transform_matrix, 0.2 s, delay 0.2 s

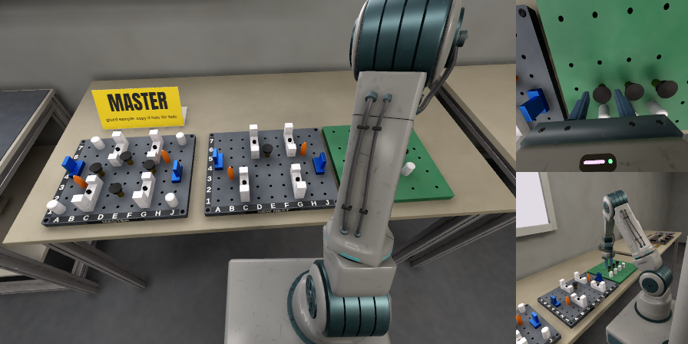R 487 -204 70, 0 0 -100, 5 -100 0, 46. Base. Head -1 54. Camera -4 149 646, 58 -1 -81, -1 -100 0
matrix: 0.999 0.053 0.004 0.487 0.053 -0.999 0.005 -0.204 0.004 -0.005 -1.000 0.070; gripper: 0.046
base: 0.000 0.000 0.000
head: -0.015 0.951

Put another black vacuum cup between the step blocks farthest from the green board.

matrix: 0.999 0.052 0.008 0.487 0.052 -0.999 0.004 -0.204 0.009 -0.004 -1.000 0.059
head: -0.017 0.949
